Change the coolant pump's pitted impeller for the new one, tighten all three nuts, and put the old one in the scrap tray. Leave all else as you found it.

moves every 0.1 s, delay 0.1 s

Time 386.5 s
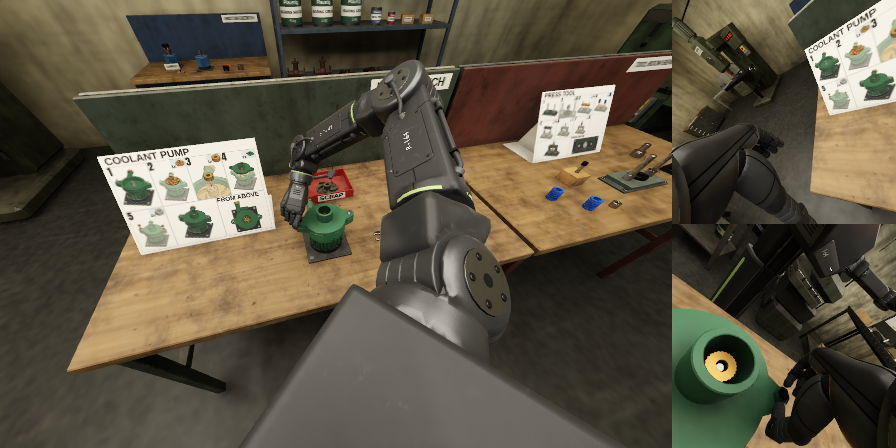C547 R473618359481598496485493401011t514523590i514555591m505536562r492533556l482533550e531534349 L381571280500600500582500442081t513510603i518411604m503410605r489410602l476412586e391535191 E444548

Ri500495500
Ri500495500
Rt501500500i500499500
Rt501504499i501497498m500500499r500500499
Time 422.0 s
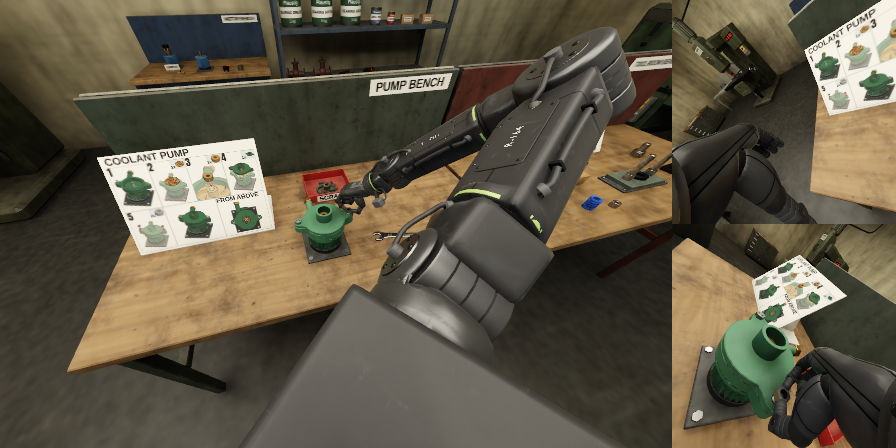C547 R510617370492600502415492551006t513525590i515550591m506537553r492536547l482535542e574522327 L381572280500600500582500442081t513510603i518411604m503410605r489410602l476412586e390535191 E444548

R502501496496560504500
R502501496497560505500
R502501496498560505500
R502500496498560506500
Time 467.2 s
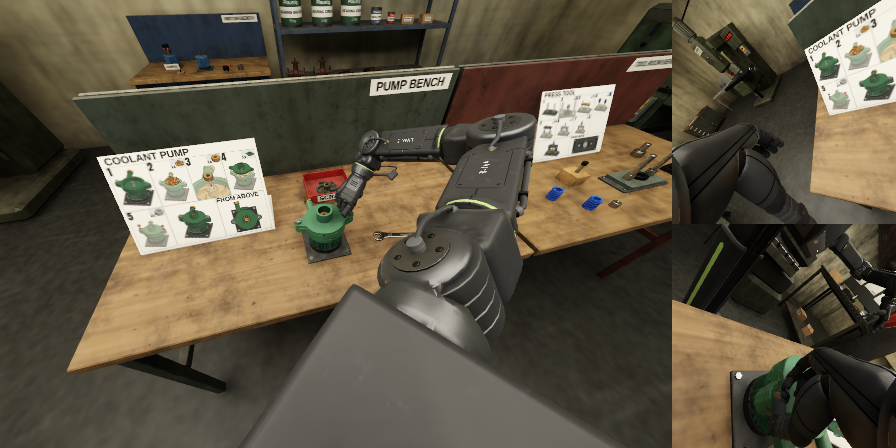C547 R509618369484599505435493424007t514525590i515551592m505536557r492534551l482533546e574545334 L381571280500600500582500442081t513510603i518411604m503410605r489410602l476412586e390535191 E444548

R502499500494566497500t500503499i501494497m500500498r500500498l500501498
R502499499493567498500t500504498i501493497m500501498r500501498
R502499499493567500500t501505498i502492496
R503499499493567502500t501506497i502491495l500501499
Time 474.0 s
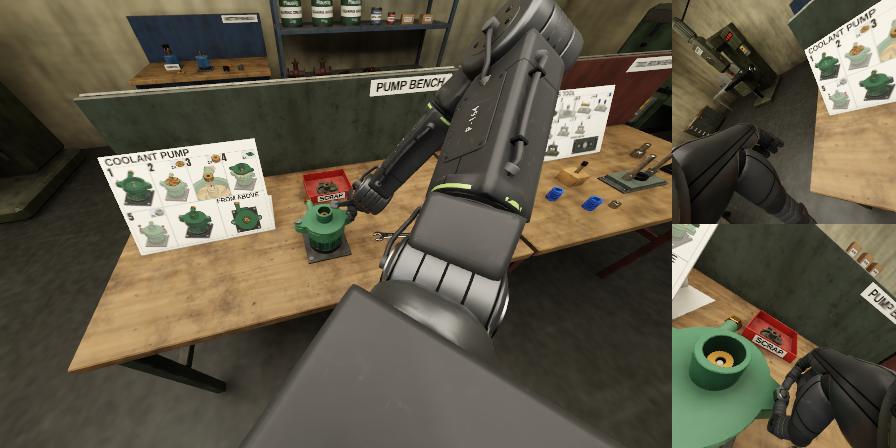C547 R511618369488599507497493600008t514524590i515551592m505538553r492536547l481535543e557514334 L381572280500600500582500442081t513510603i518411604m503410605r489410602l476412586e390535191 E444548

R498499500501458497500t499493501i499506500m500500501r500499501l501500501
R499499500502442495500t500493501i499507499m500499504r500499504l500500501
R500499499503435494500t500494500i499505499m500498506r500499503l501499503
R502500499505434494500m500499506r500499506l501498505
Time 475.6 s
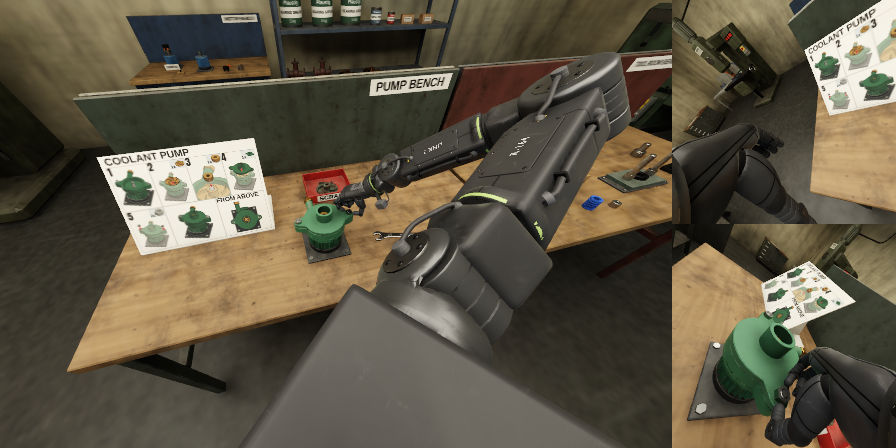C547 R510618370494600503408493538014t514520590i514557592m505536562r492534556l482533550e578527326 L381571280500600500582500442081t513510603i518411604m503410605r489410602l476412586e390535191 E444548

R501499499500503500500i501495500
R501499499500502500500i500495500
R500499499500502500500i500495500
R500499498500502500500t500504499i500497498l500500499
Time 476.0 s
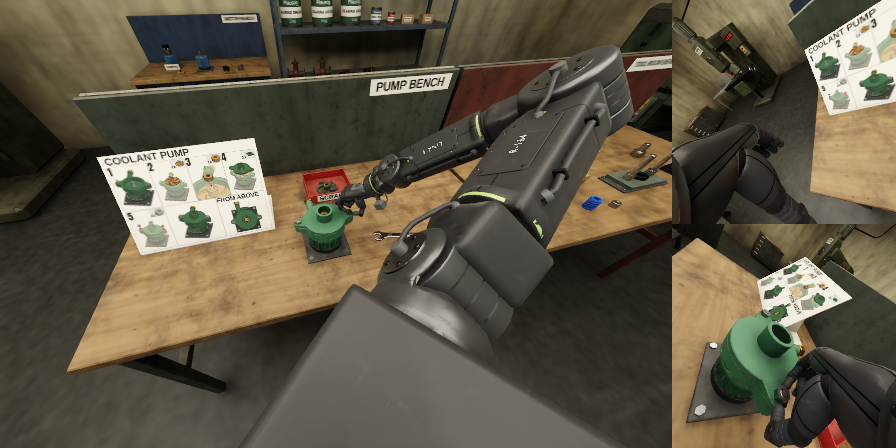C547 R510618370494600503409493541012t514520590i515551592m505536562r492534556l482532550e577526326 L381571280500600500582500442081t513510603i518411604m503410605r489410602l476412586e390535191 E444548

R501499498500502500500t501510497i502492495m500500498r500500498l500500498
R501499498500505500500t502516494i503486491m500500497
R501499498500512500500t502516493i504484489r500500497l501500498
R501499498501519500500m500500497l501500498
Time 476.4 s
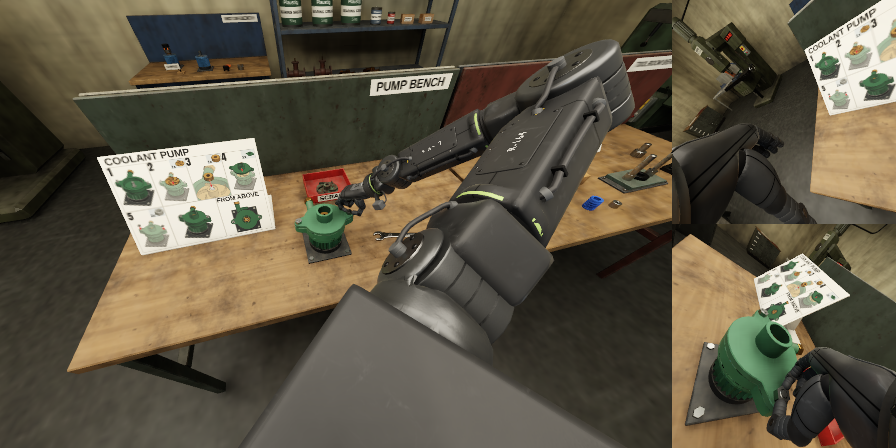C547 R510618370494600503411493545006t514525589i516551591m505536560r492534554l482532549e576525326 L381571280500600500582500442081t513510603i518411604m503410605r489410602l476412586e390535191 E444548

R501499498501526500500t503517492i504481488m500500497r500500498
R501499498500530500500r500500498l500500498
R502499498500532500500m500500497r500500498l500500498
R502499498500532500500
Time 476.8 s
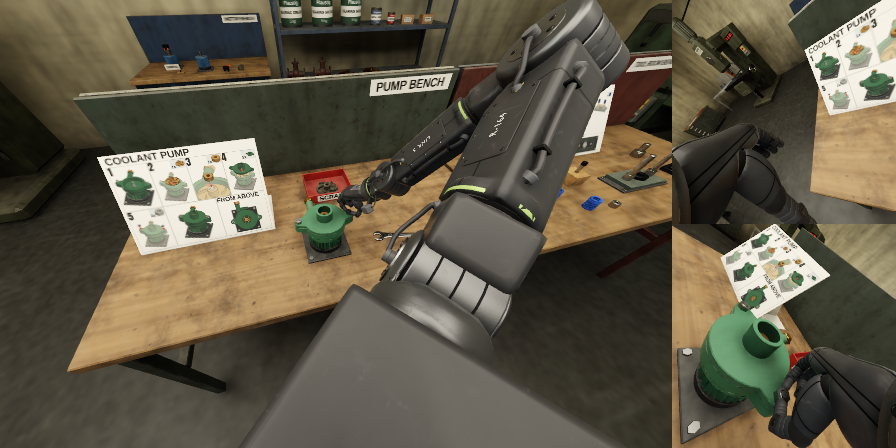C547 R510618370495600505428493569006t513525590i515550592m505536557r492534552l483533546e567516329 L381572280500600500582500442081t513510603i518411604m503410605r489410602l476412586e390535191 E444548

R503499498500532500500m500500498r500500498l500500498
R503499498500533500500
R503500498500533500500m500501498r500500498l500501499
R502500498500533500500e476499511
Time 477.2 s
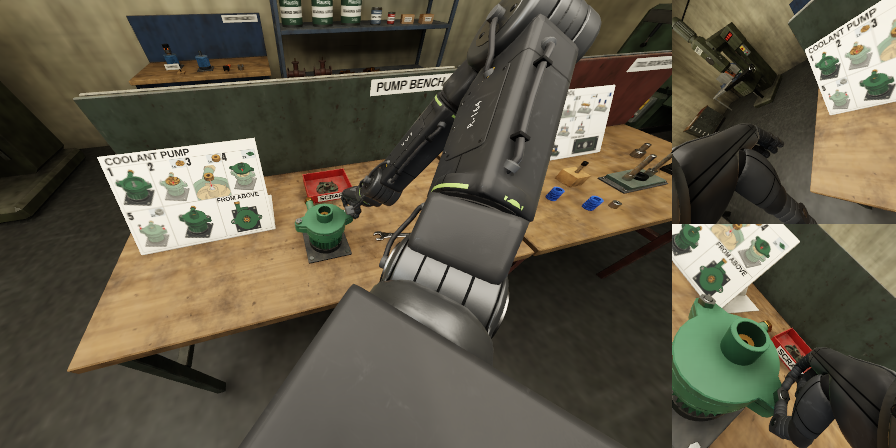C547 R511618370497600506459493591006t513525590i515551592m505536554r492533549l482533544e557511332 L381572280500600500582500442081t513510603i518411604m503410605r489410602l476412586e391535191 E444548

R502500498500533500500
R502500498500529500500
R503500498500519500500t506517490r500501499l500501499
hold
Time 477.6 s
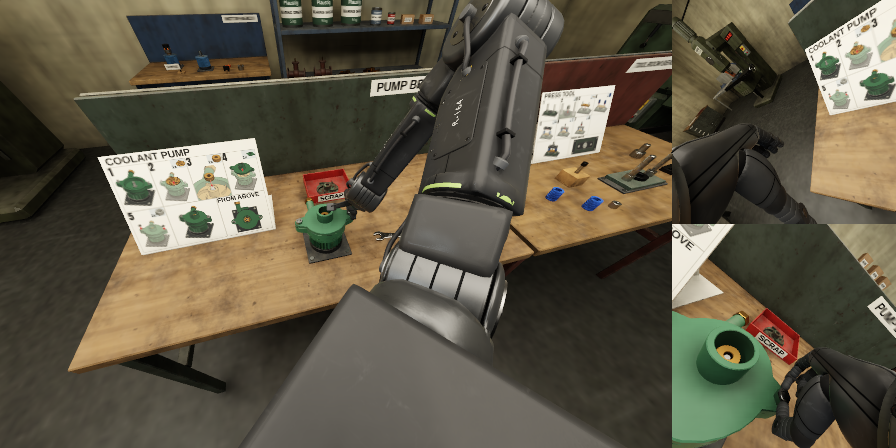C547 R511618370500600507493493600006t510525591i515551593m505537553r492533549l482533544e551511336 L381572280500600500582500442081t513510603i518411604m503410605r489410602l476412586e391535191 E444548

hold
hold
Rt509517490r499501499l500501500
hold
R503501498500502500500t509514492i503484489
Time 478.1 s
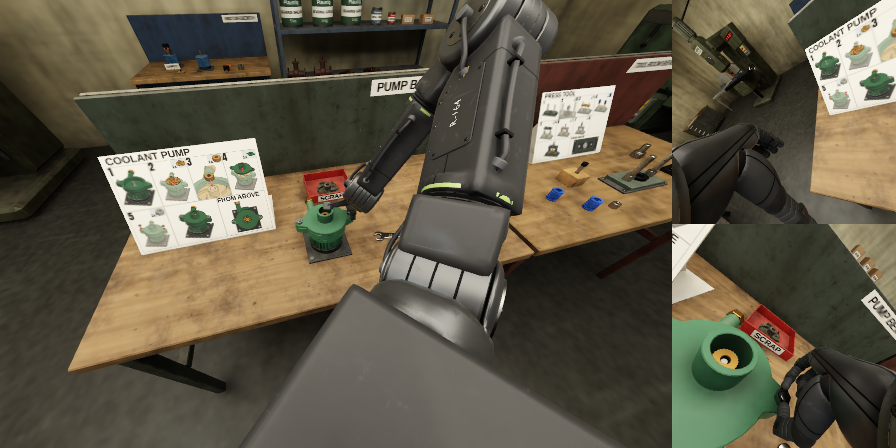C547 R511618370500600507497493600006t509526591i516551593m505537553r492535547l482535543e550511336 L381572280500600500582500442081t513510603i518411604m503410605r489410602l476412586e391535191 E444548

R503500498t508511494i502487492r500501500
Rt504505498i501494497
R501500498500500501500t498500500i501500500r500499500
R499500498501499501500t496499500i500501500r500499500
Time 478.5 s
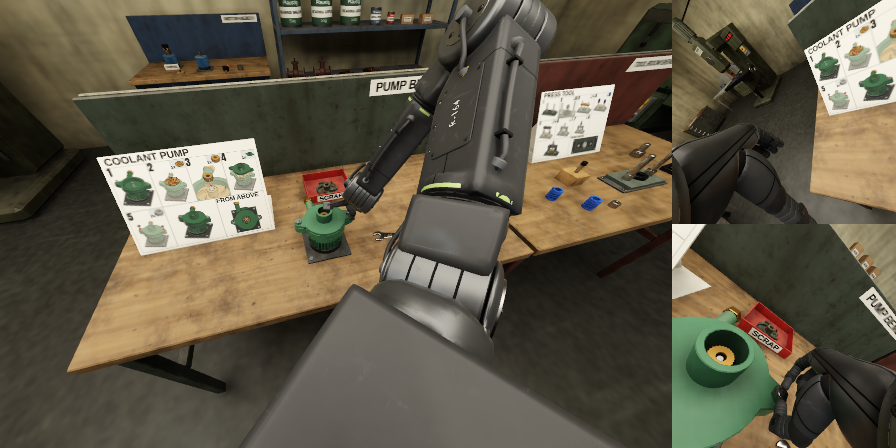C547 R512618369501600507499493600006t513526590i516551593m505537553r491536547l482535543e549511336 L381571280500600500582500442081t513510603i518411604m503410605r489410602l476412586e390535191 E444548

R498500498501497500500t497497500i500502500
R498499499500482500500t498496500i499503500e506497496
R498499500500463500500t499495500i499505500
R499499500500448500500t502496500i499507499m500499504r500499502l500498502e532500485
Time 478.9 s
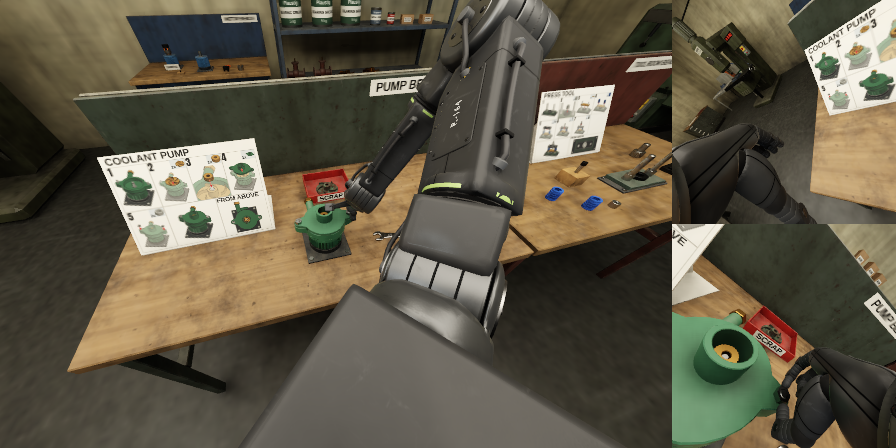C547 R511618370499600507482493598011t509522590i515555593m505537553r491535547l482535543e552511335 L381572280500600500582500442081t513510603i518411604m503410605r489410602l476412586e391535191 E444548

R500499499500441500500t504498500i499505499m500499506r500499505l501497503
R502499498500440500500i499502499m500499507l500499503
R503500498500441499500t503500500m500500505l500500502
R503501499500441499500i500499500m500500504r500500502l500500502
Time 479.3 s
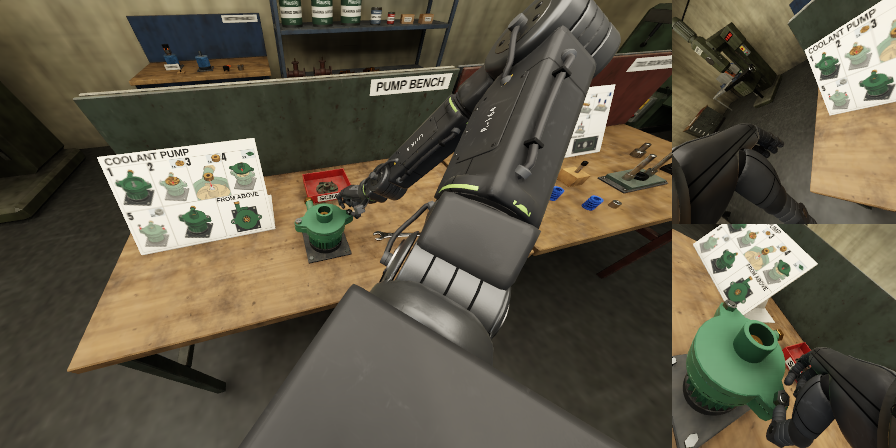C547 R510617370494600505430492571015t513520590i514559592m505536559r492534552l482533546e563513330 L381571280500600500582500442081t513510603i518411604m503410605r489410602l476412586e390535191 E444548

R501502499500441499500r500500502e544562492
R499501499500451500500
R498499498500470500500r500500502l500500501
Rl500500501
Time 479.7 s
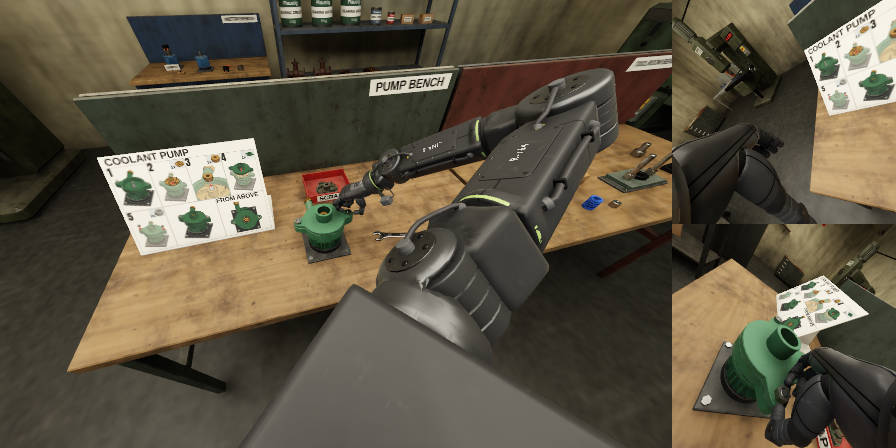C547 R510618370493600501402493516015t514520590i514558592m505536562r492534554l482533548e579531326 L381571280500600500582500442081t513510603i518411604m503410605r489410602l476412586e390535191 E444548

R499498498500496500500l500500501
Rr500500501l500500501
hold
Rl501500501
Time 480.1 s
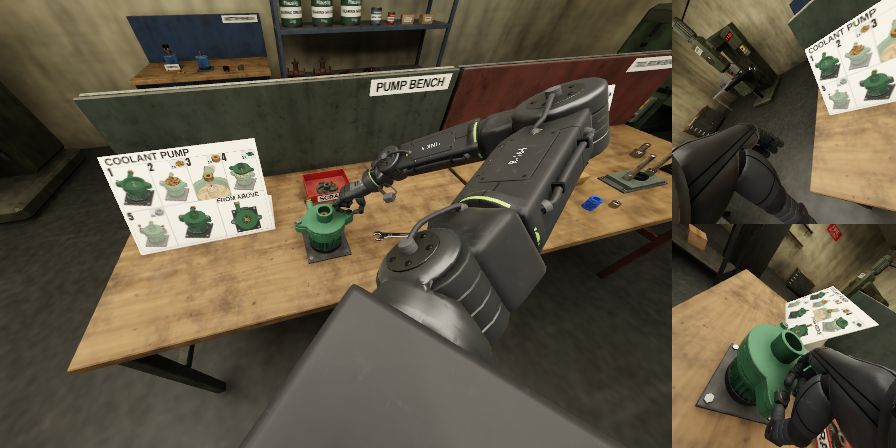C547 R510618370493600501401493510015t514520590i514558592m505536562r492534555l482533549e580534327 L381572280500600500582500442081t513510603i518411604m503410605r489410602l476412586e390535191 E444548

R501500499500498500500
Rt501503500i500497500
Rt501505500i500495500
Rt500500501
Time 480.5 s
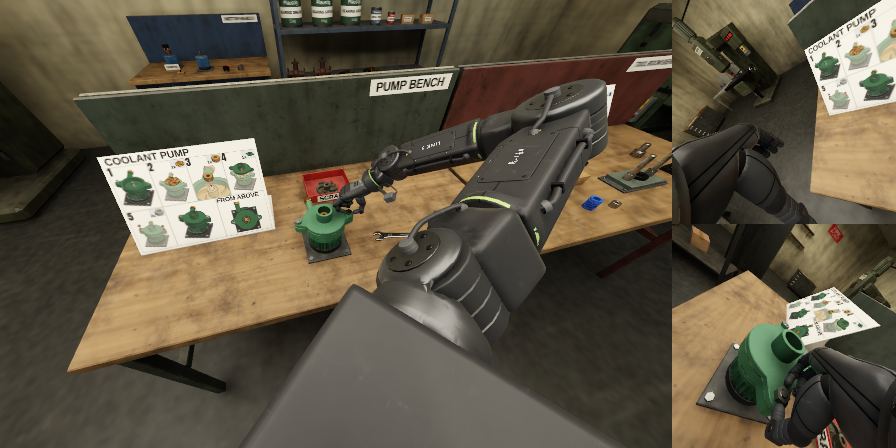C547 R510618370493600501401493508013t514521590i514557592m505536562r492534556l482533550e580534327 L381572280500600500582500442081t513510603i518411604m503410605r489410602l476412586e390535191 E444548

R501500498500501500500t500499500i501495500
R500500498500502500500i501495500
Ri500495500
R501499499500502500500t500503499i500498499
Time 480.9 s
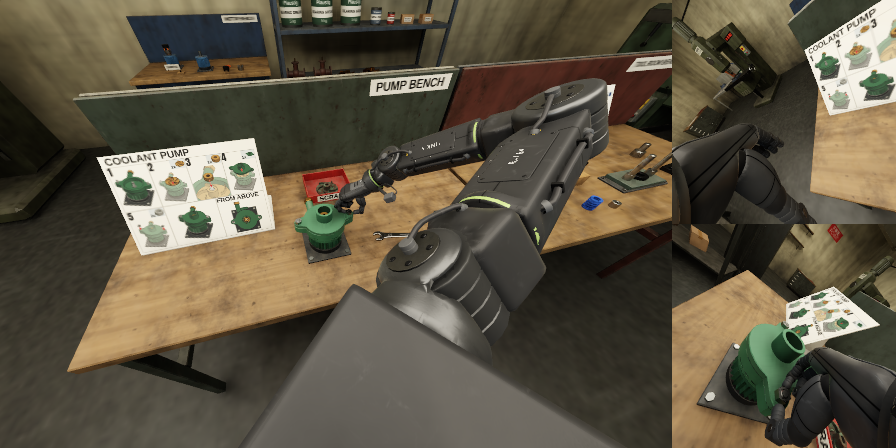C547 R510618369493600501401493509012t514520590i515552592m505536562r492534556l482533550e580534327 L381572280500600500582500442081t513510603i518411604m503410605r489410602l476412586e390535191 E444548

R501499499500502500500t501512496i501492495m500500498r500500498l500500499
R501499499501504500500t502518493i503486491m500500497l500500498
R501499499501509500500t502517492i504484489r500500497
R501499499501516500500t502516493i504482489m500500497l501500498
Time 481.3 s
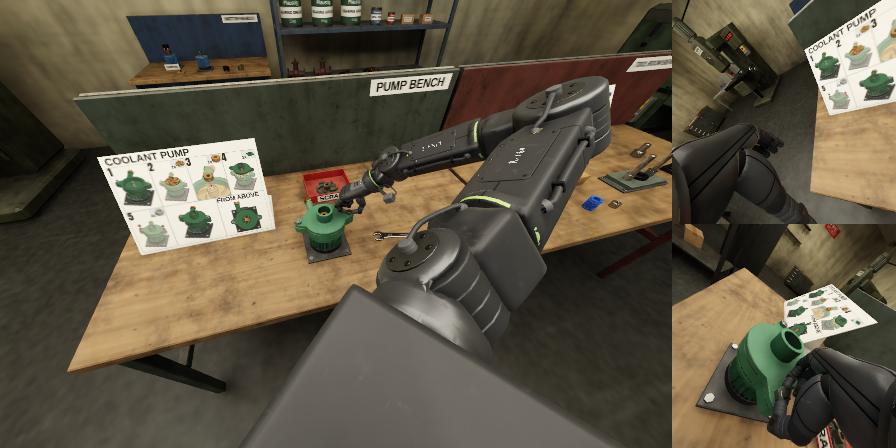C547 R510618369493600501401493513006t514525589i515551591m506536560r492534554l482533548e580533327 L381572280500600500582500442081t513510603i518411604m503410605r489410602l476412586e390535191 E444548

R501499499500522501500t503517492m500500497r500500498l501500498
R501500500500526501500r500500498
R502500500500529501500m500500497r500500498l500500498
R502501501500530500500
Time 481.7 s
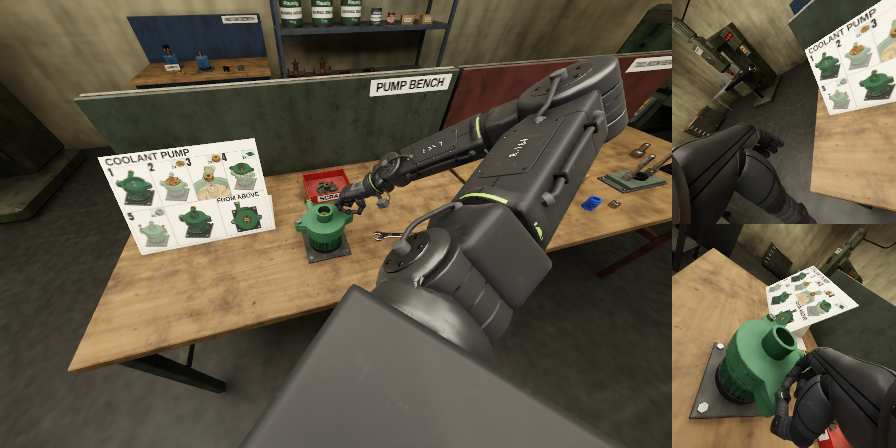C547 R510618370494600503407493537006t511526590i515551592m506536557r492533552l483533546e578528326 L381572280500600500582500442081t513510603i518411604m503410605r489410602l476412586e390535192 E444548

R502501501500531500500i504481487m500500497r500500498l500500498
R503501501500531500500e463469512
R503501501500531500500t509517490m500501498r500501498l500501498
R504501502500528500500
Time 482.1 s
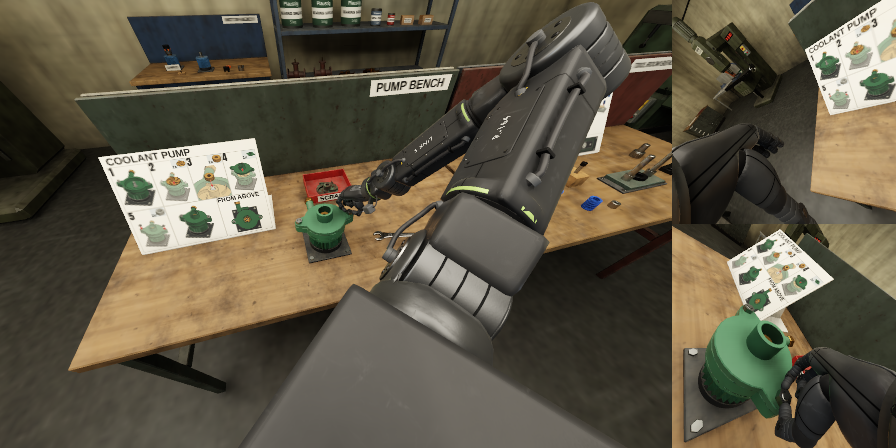C547 R510618370495600505425493566006t507526590i516552593m506536554r492533550l482533544e569517329 L381572280500600500582500442081t513510603i518411604m503410605r489410602l476412586e391535192 E444548

R504501502501520500500t512518490m500501499
hold
Rt515518489i503482487r500501499l500501500
hold
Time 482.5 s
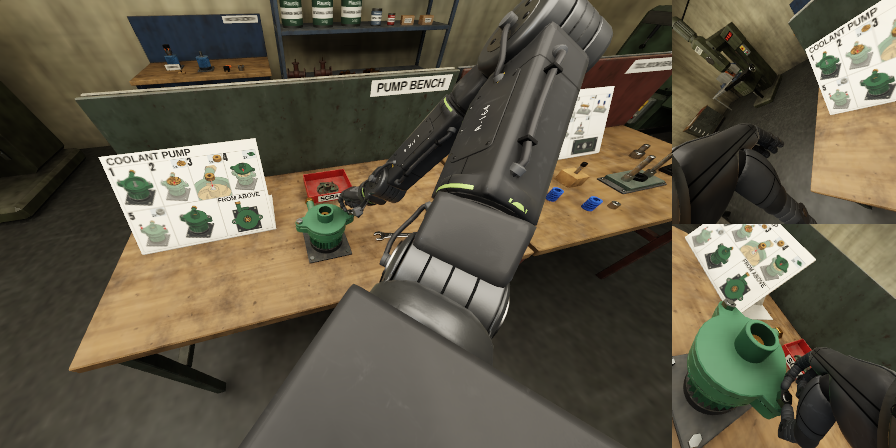C547 R511618370496600506440493580006t504526590i516551593m506537553r492534548l482534543e561512332 L381572280500600500582500442081t513510603i518411604m503410605r489410602l476412586e391535192 E444548

hold
Rt514518490
R504501502500502501500t508509496i500491495
R505500502500503501500t500499500i500499500
Ri500501500
Rt499497500i500502500
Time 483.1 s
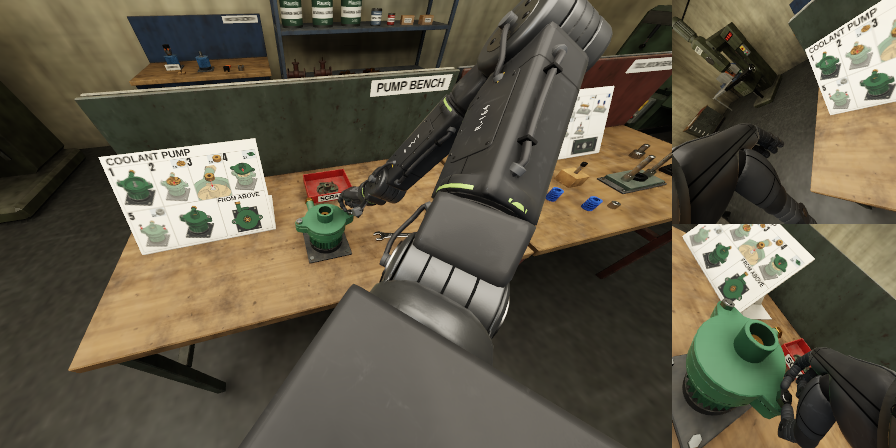C547 R511618370496600506441493580005t505527590i516551593m506537553r492535548l482535543e561512332 L381572280500600500582500442081t513510603i518411604m503410605r489410602l476412586e391535192 E444548

Rt499497500i500502500
R500499498t499496500i500504500
Rt504496500i499507499m500499504r500498502l500499501
Rt506497501i498506499m500500505r500499505l501497503
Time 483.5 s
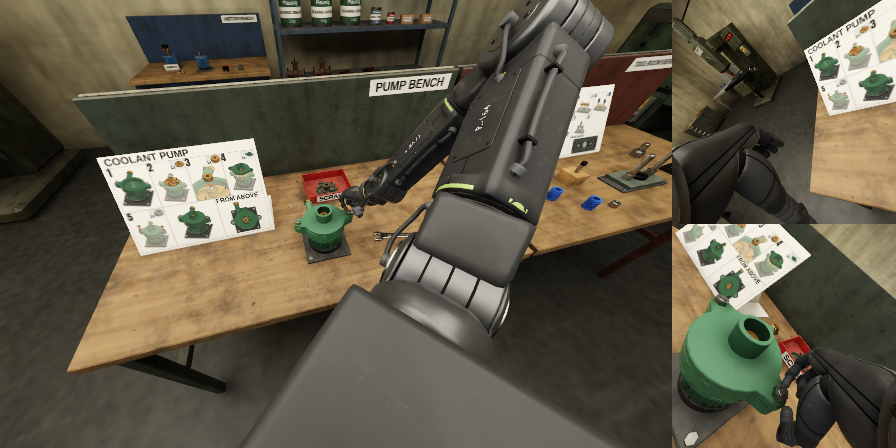C547 R511618370496600506442492581011t504523590i516555593m506537553r492535548l482535543e561512331 L381572280500600500582500442081t513510603i518411604m503410605r489410602l476412586e390535191 E444548

Rt507498500i498503499m500500505l500498504
R501498499t506499501i499500500m500500505r500500503
R501493499t504500500m500500505r500500502l500500502
R501487498t502496500i499503500r500500502
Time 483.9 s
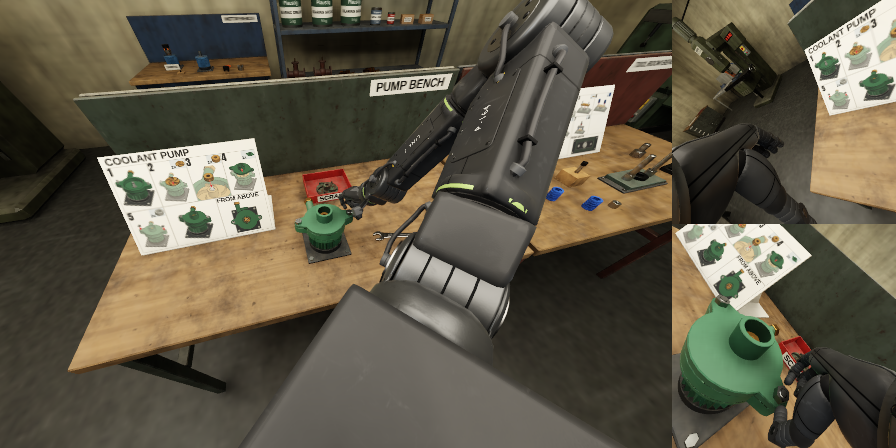C547 R511618370496600506442492581015t512520591i514559592m506537559r492534552l482533547e561512331 L381572280500600500582500442081t513510603i518411604m503410605r489410602l476412586e390535191 E444548

R501479496500500499500t500491500i499508500l500500501
R501472492499500499500t499489502i498511501r500500502l500500502
R502463485
R503457478498500499500e491459464
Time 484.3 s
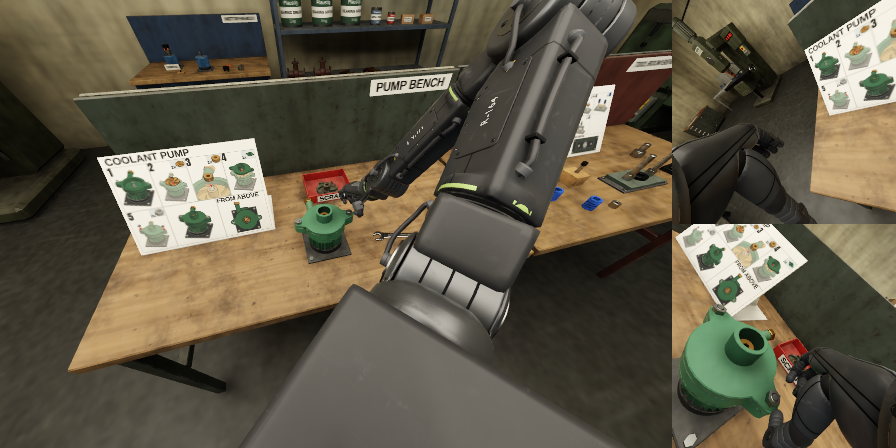C547 R511612369496600506442493581026t513513591i513566592m506537562r492534554l482532548e560507328 L381572280500600500582500442081t513510603i518411604m503410605r489410602l476412586e390535191 E444548

R504453474497500498500t500498500e492457456
R504454473497500498500e499463452
R504460477498500498500e515479455
R504468482e529495463
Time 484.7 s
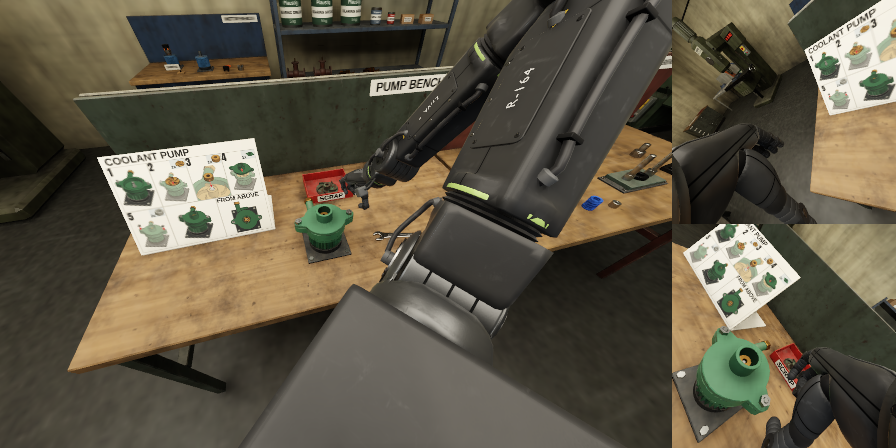C547 R512598362498600504442496582033t513508592i512570593m506537562r492534555l482532550e558493314 L381572280500600500582500442081t513510603i518411604m503410605r489410602l476412586e390535191 E444548

R503475485e538509470
R503479486498500500500e538515475
R502481486497499499500e534516477
R502481486e527514480
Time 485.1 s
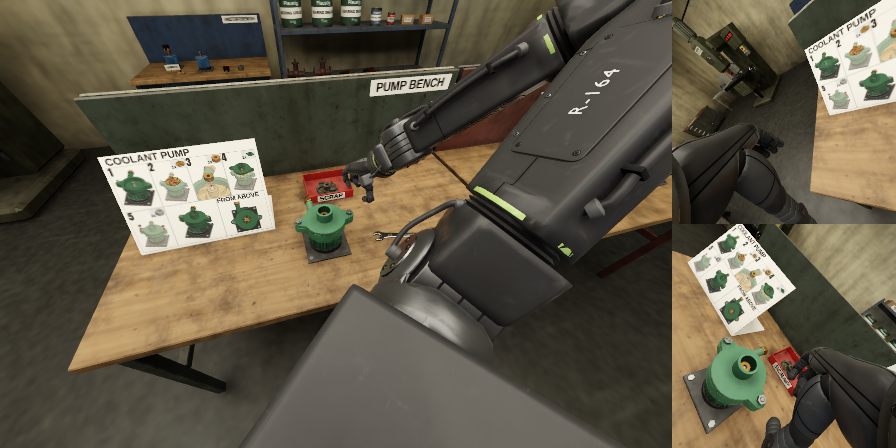C547 R513588357499600503443497582033t513508592i512570593m506537562r492534555l482532550e570494302 L381572280500600500582500442081t513510603i518411604m503410605r489410602l476412586e390535191 E444548

R501483487e522513483
R501488491e514509490
R501494495499500500500e507505496
R501498498499500500500e502502500
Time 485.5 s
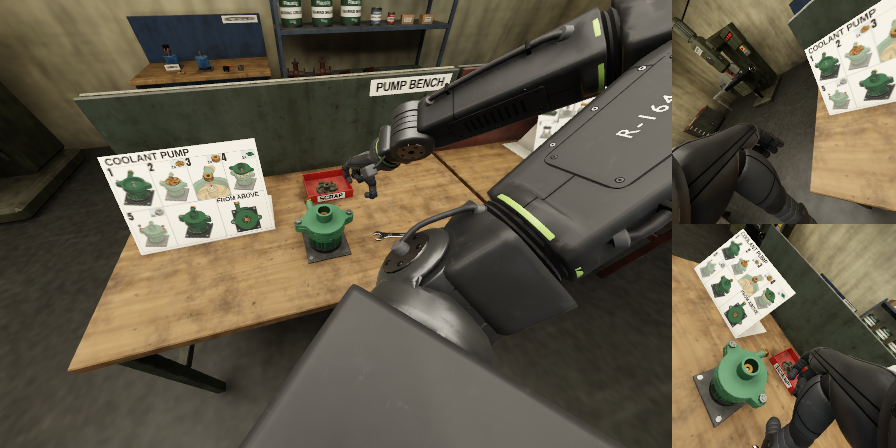C547 R514582353500600501442499582033t513508592i512570593m506537562r492534555l482532550e578498296 L381572280500600500582500442081t513510603i518411604m503410605r489410602l476412586e390535191 E444548

hold
hold
hold
hold
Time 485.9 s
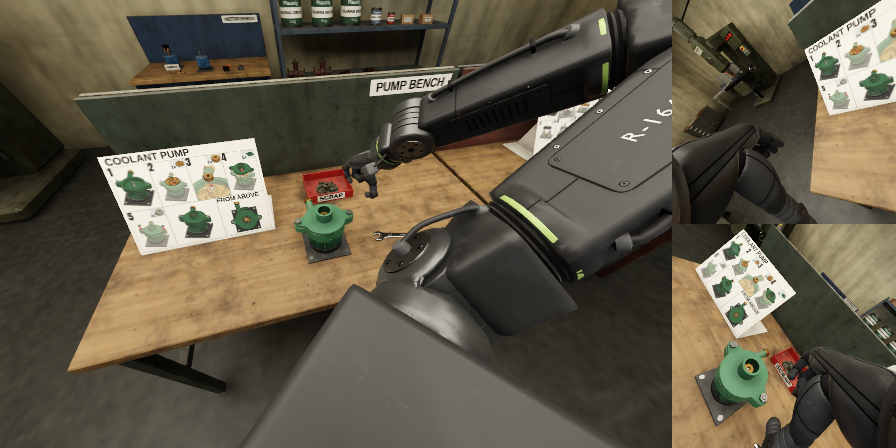C547 R514582353500600500442500581033t513508592i512570593m506537562r492534555l482532550e579499295 L381572280500600500582500442081t513510603i518411604m503410605r489410602l476412586e390535191 E444548

hold
hold
hold
hold
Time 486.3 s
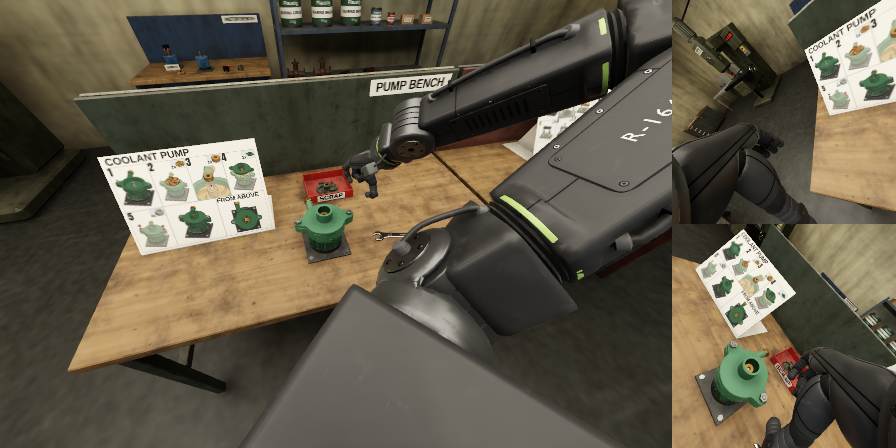C547 R514582353500600500442500582033t513508592i512570593m506537562r492534555l482532550e579499295 L381572280500600500582500442081t513510603i518411604m503410605r489410602l476412586e390535191 E444548

hold
hold
